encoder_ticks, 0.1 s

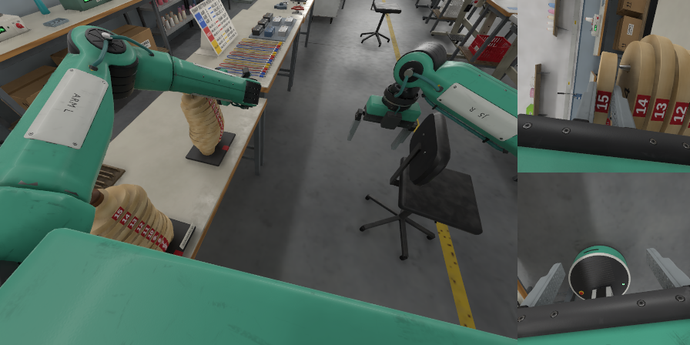R joints 82 41 -74 98 -95 101 -120, 611 -210 1054, 0 1 -100, -9 -100 -1, 110. L joints 98 22 -127 74 -141 107 36, 764 370 1071, 32 94 -14, -2 -14 -99, 19. Torso joints 675. Base. Camera 129 16 1458, 59 13 -80, 22 -98 0
2979,2515,1203,3159,970,3194,684,110,3167,2304,606,2889,438,3267,2456,19,675,0,0,2048

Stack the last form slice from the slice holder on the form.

2979,2515,1202,3158,970,3194,684,110,3160,2304,607,2885,439,3261,2460,0,675,0,0,2048
